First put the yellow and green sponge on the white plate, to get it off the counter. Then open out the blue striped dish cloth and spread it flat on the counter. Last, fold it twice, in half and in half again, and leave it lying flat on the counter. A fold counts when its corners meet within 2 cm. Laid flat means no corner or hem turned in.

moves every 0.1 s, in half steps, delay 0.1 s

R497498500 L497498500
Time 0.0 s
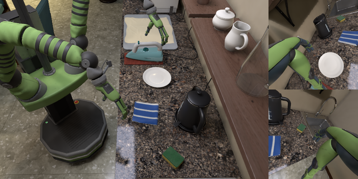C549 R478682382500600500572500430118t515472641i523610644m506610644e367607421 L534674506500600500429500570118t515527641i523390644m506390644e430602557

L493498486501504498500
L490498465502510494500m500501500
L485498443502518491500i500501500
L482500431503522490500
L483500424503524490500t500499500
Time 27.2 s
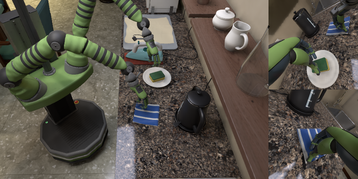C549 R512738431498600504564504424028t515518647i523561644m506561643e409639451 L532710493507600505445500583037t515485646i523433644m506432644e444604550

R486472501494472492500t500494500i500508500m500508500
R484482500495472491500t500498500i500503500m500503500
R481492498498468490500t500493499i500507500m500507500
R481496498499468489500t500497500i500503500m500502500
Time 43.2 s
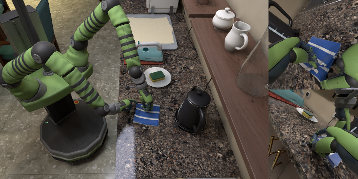C549 R493748421524596517578471556000t535592608i530619644m505530568e403634422 L518741425494600506429491570000t513465646i522455642m506452642e471620505

L497474497492500494500
L500476497492500494500t504469495
L500478497492500494500
L501478498495500493500
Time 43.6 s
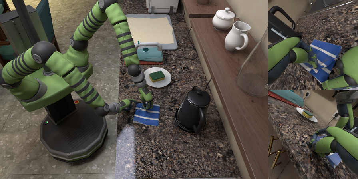C549 R493748421524596517578471556000t535592608i530619644m505530568e403634422 L518737424497600502429496570000t513464646i522455642m506452642e468618505

L500480497495500493500i497514493
L500486500t504470494
hold
hold
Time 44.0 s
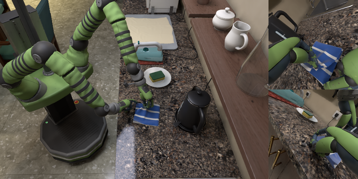C549 R493748421524596517578471556000t535592608i530619644m505530568e403634422 L519735424500600500429500570000t513464646i522455642m506452642e465616505

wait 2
R494492498 L496482502497500497500
R488480495 L497466503495500493500
R482466493 L495450503490500490500
R481456492 L493444505489500488500
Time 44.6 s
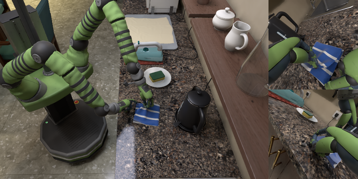C549 R493747421523596517578471556000t535592608i530617644m505530568e402633422 L519733424501600499429502570000t513464646i522455642m506452642e464615506

R480450489500502497500i500503499 L493440505487500487500
R477448487504504493500i500504498 L494440508487500487500
R476448482507506488500 L495436509486500486500
R471448479510508485500i500502499 L494434508486500486500
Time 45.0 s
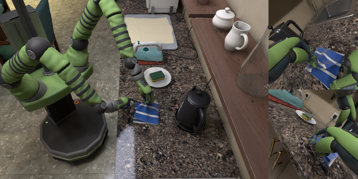C549 R490741420524596516578471555000t535592608i530617644m505530568e398628422 L519724425508599493429511570000t513464646i522455642m506452642e459611511

R468448479511508483500 L494430508484500484500
R465446476511510480500 L494428508486500486500
R465446476511510480500e456472474 L494426508487500487500
R466446475511510480500e458474476 L492424509489502488500
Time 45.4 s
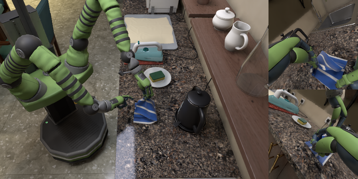C549 R486732416533592520577461550000t535592608i530619643m505530568e391623417 L519714425516598485430522568000t513464646i522455642m506452642e457608520

R466450472512508482500e459478477 L494422508490502490500
R465450471512508482500 L495418509492504491500
R465452471512508482500 L496416507491504492500
R465454471510508482500 L496414507491504492500
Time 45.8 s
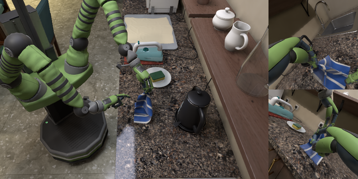C549 R482724413544587524575450543000t535592608i530619643m505530568e383619414 L518702426521595479433530567000t513464646i522455642m506452642e452605528

R466458472510508482500 L496416507491502492500
R468462476510506485500 L496416507491502492500
R469468477509506486500 L495418509491502492500
R472470480507506488500 L495420512492504491500
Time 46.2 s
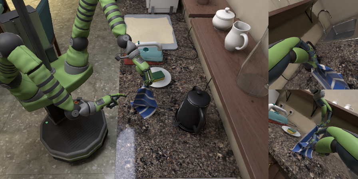C549 R477717408553581527572441537000t535592608i530619643m505530568e377616410 L518689427525593474435536567000t513464646i522455642m506452642e447603534

R480480486 L495420512492504491500
L495418512490504490500
L495418512489502491500
L497420513491502492500
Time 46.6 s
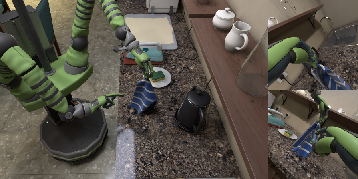C549 R474713406558577528569436533000t535592608i530619643m505530568e373615408 L518676428529591469438542566000t513464646i522455642m506452642e442602541

L497420513491502492500
L497422510492504494500
L498424509492504494500
L498428509494502492500
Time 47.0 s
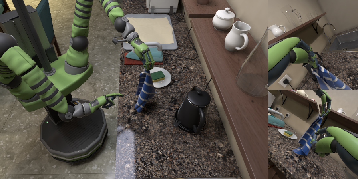C549 R474713405558577528569436533000t535592608i530619643m505530568e373615408 L518663430532588464441548565000t513464646i522455642m506452642e438602546

L500432510494502492500
L498436512494502492500
L498438512492502494500
L497442513492502494500
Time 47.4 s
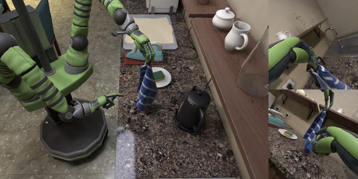C549 R474713405558577528569436533000t535592608i530619643m505530568e373615408 L519653431535585461444552564000t513464646i522455642m506452642e436602550

L497446510494502495500
R497498500 L497450510494502495500
L496464507
L496478505
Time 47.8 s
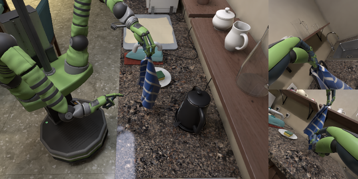C549 R474713405558577528569436533000t535592608i530619643m505530568e373615408 L519644433537583457446556563000t513464646i522455642m506452642e434602553

hold
hold
hold
hold
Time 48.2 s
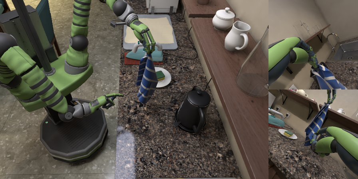C549 R474713405558577528569436533000t535592608i530619643m505530568e373615408 L519641433537582456447557562000t513464646i522455642m506452642e433602554

hold
hold
R499496502
hold
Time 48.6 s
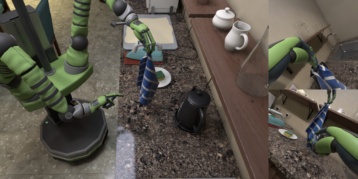C549 R474713405558577528569436533000t535592608i530619643m505530568e373615408 L519641433537582456447557562000t513464646i522455642m506452642e433602554

hold
hold
R497498500t500499502
Rt500485516i498498500m500499510
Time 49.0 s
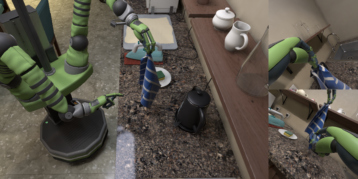C549 R474713406558577528569436533000t535592608i530619643m505530568e373614408 L519641433537582456447557562000t513464646i522455642m506452642e433602554

Rt496455535i496495501m500508542
Rt487414536i494493500m500545568
Rt483409520i495494500m500573561
Rt485433502m501562532
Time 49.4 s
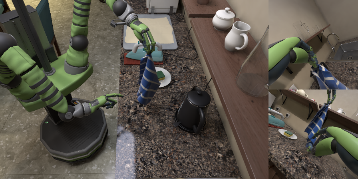C549 R474713406558577528569436533013t531548642i526614644m505538612e373614408 L519641433537582456447557562000t513464646i522455642m506452642e433602554

Rt491460492m501532506
Rt496480494m500518500
Rm500512500
hold
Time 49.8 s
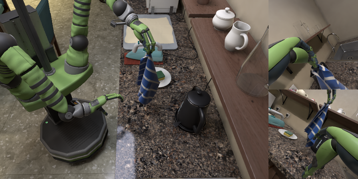C549 R474713406558577528569436533115t515476642i523610644m506602644e373614408 L519641433537582456447557562000t513464646i522455642m506452642e433602554

hold
hold
hold
hold
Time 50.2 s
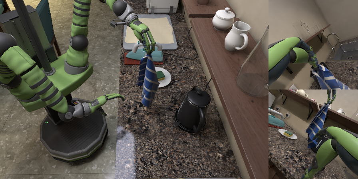C549 R474713406558577528569436533118t515472641i523610644m506610644e373614408 L519641433537582456447557562000t513464646i522455642m506452642e433602554

hold
hold
hold
hold
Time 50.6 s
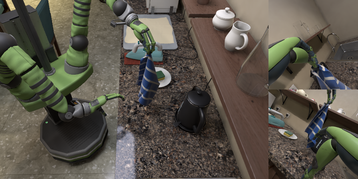C549 R474713406558577528569436533118t515472641i523610644m506610644e373614408 L519641433537582456447557562000t513464646i522455642m506452642e433602554

hold
hold
hold
hold
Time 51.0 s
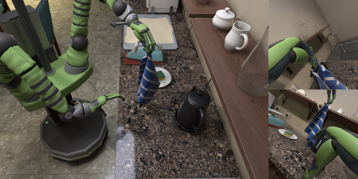C549 R474713406558577528569436533118t515472641i523610644m506610644e373614408 L519641433537582456447557562000t513464646i522455642m506452642e433602554

hold
hold
hold
hold
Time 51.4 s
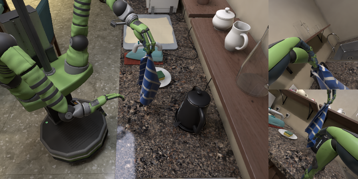C549 R474713406558577528569436533118t515472641i523610644m506610644e373614408 L519641433537582456447557562000t513464646i522455642m506452642e433602554

hold
hold
hold
hold
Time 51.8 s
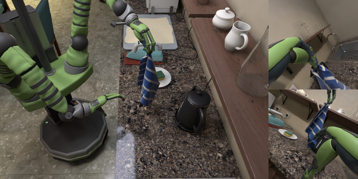C549 R474713406558577528569436533118t515472641i523610644m506610644e373614408 L519641433537582456447557562000t513464646i522455642m506452642e433602554

hold
hold
hold
hold
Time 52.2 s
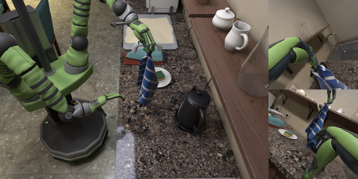C549 R474713406558577528569436533118t515472641i523610644m506610644e373614408 L519641433537582456447557562000t513464646i522455642m506452642e433602554

hold
hold
hold
hold
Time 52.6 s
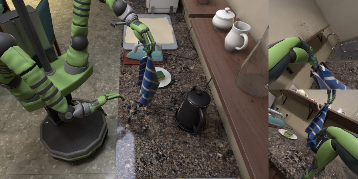C549 R474713406558577528569436533118t515472641i523610644m506610644e373614408 L519641433537582456447557562000t513464646i522455642m506452642e433602554

hold
hold
hold
hold
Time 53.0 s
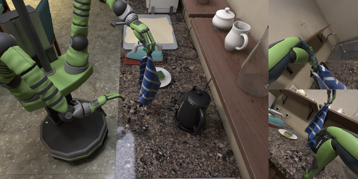C549 R474713406558577528569436533118t515472641i523610644m506610644e373614408 L519641433537582456447557562000t513464646i522455642m506452642e433602554

hold
hold
hold
hold
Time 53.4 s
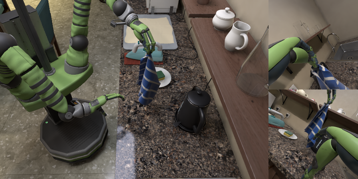C549 R474713406558577528569436533118t515472641i523610644m506610644e373614408 L519641433537582456447557562000t513464646i522455642m506452642e433602554

hold
hold
hold
hold
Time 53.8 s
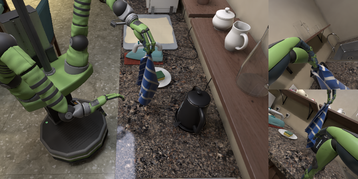C549 R474713406558577528569436533118t515472641i523610644m506610644e373614408 L519641433537582456447557562000t513464646i522455642m506452642e433602554

hold
hold
hold
hold
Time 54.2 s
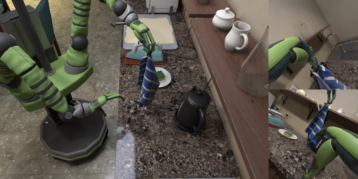C549 R474713406558577528569436533118t515472641i523610644m506610644e373614408 L519641433537582456447557562000t513464646i522455642m506452642e433602554

hold
hold
hold
hold
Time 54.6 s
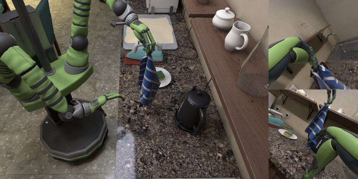C549 R474713406558577528569436533118t515472641i523610644m506610644e373614408 L519641433537582456447557562000t513464646i522455642m506452642e433602554

hold
hold
hold
hold
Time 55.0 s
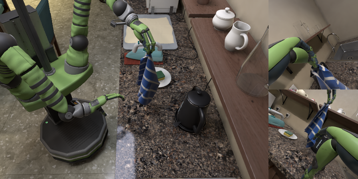C549 R474713406558577528569436533118t515472641i523610644m506610644e373614408 L519641433537582456447557562000t513464646i522455642m506452642e433602554

hold
hold
hold
hold
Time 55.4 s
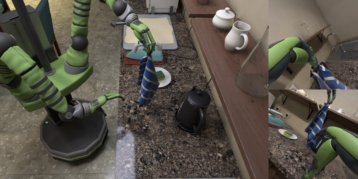C549 R474713406558577528569436533118t515472641i523610644m506610644e373614408 L519641433537582456447557562000t513464646i522455642m506452642e433602554

hold
hold
hold
hold
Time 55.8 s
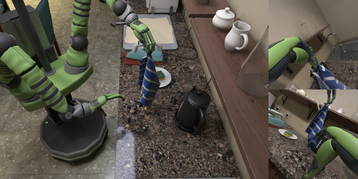C549 R474713406558577528569436533118t515472641i523610644m506610644e373614408 L519641433537582456447557562000t513464646i522455642m506452642e433602554

hold
hold
hold
hold
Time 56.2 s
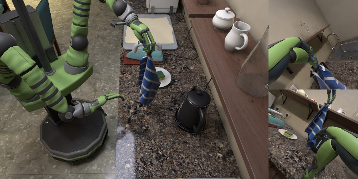C549 R474713406558577528569436533118t515472641i523610644m506610644e373614408 L519641433537582456447557562000t513464646i522455642m506452642e433602554

hold
hold
hold
hold
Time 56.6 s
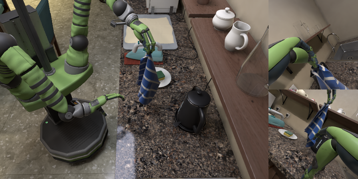C549 R474713406558577528569436533118t515472641i523610644m506610644e373614408 L519641433537582456447557562000t513464646i522455642m506452642e433602554

hold
hold
hold
hold
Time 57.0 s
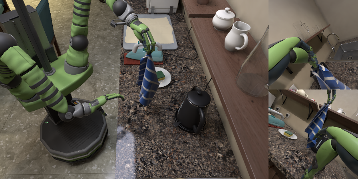C549 R474713406558577528569436533118t515472641i523610644m506610644e373614408 L519641433537582456447557562000t513464646i522455642m506452642e433602554

hold
hold
hold
hold
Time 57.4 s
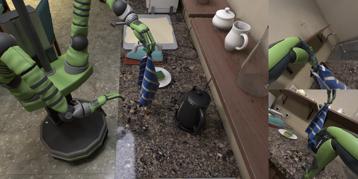C549 R474713406558577528569436533118t515472641i523610644m506610644e373614408 L519641433537582456447557562000t513464646i522455642m506452642e433602554

hold
hold
hold
hold
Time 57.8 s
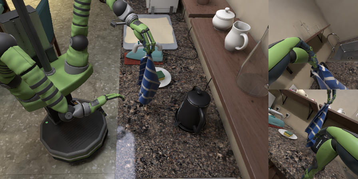C549 R474713406558577528569436533118t515472641i523610644m506610644e373614408 L519641433537582456447557562000t513464646i522455642m506452642e433602554

hold
hold
hold
hold
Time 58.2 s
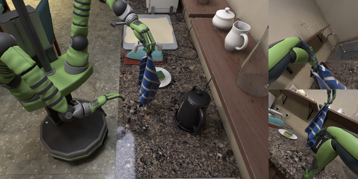C549 R474713406558577528569436533118t515472641i523610644m506610644e373614408 L519641433537582456447557562000t513464646i522455642m506452642e433602554

hold
hold
hold
hold
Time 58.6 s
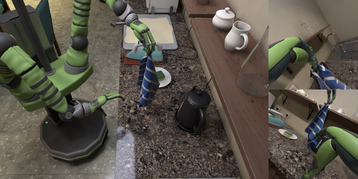C549 R474713406558577528569436533118t515472641i523610644m506610644e373614408 L519641433537582456447557562000t513464646i522455642m506452642e433602554

hold
hold
hold
hold
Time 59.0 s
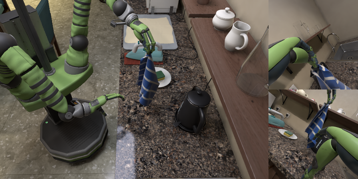C549 R474713406558577528569436533118t515472641i523610644m506610644e373614408 L519641433537582456447557562000t513464646i522455642m506452642e433602554

hold
hold
hold
hold
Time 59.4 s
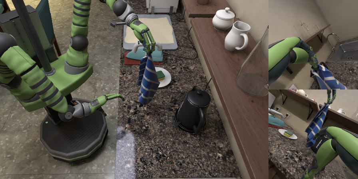C549 R474713406558577528569436533118t515472641i523610644m506610644e373614408 L519641433537582456447557562000t513464646i522455642m506452642e433602554

hold
hold
hold
hold
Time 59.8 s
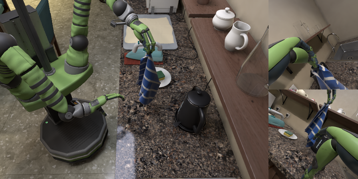C549 R474713406558577528569436533118t515472641i523610644m506610644e373614408 L519641433537582456447557562000t513464646i522455642m506452642e433602554

hold
hold
hold
hold
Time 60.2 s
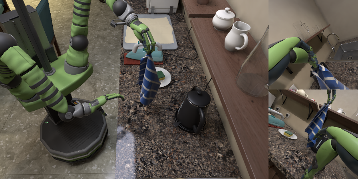C549 R474713406558577528569436533118t515472641i523610644m506610644e373614408 L519641433537582456447557562000t513464646i522455642m506452642e433602554

hold
hold
hold
hold
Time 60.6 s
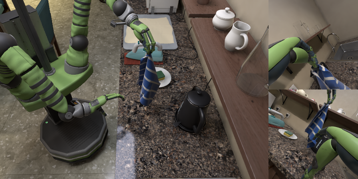C549 R474713406558577528569436533118t515472641i523610644m506610644e373614408 L519641433537582456447557562000t513464646i522455642m506452642e433602554

hold
hold
hold
hold
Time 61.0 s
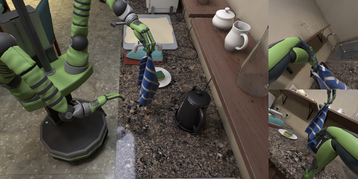C549 R474713406558577528569436533118t515472641i523610644m506610644e373614408 L519641433537582456447557562000t513464646i522455642m506452642e433602554

hold
hold
hold
hold
